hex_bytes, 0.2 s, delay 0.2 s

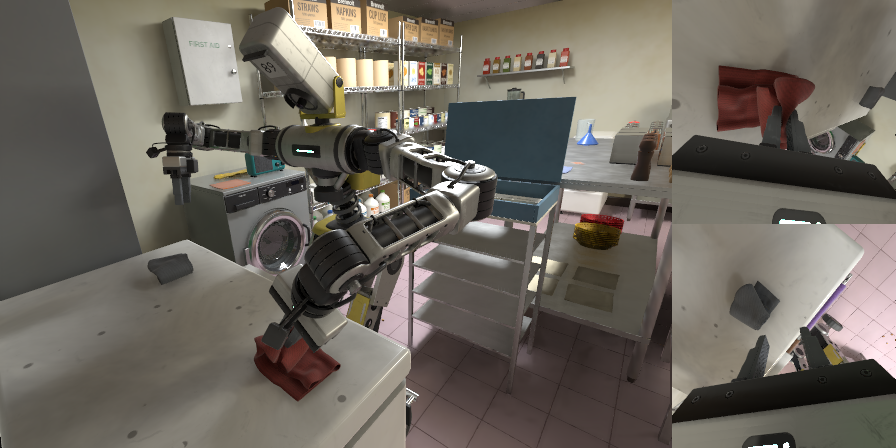R -455 235 925, -6 98 -16, -4 16 99, 44. L -100 350 447, -43 81 40, -60 -58 55, 9. Base. Camera 1266, -2 34 94, 100 6 0

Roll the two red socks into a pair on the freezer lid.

80080080080080080098C7E87557D570983E7C7F2D800800800
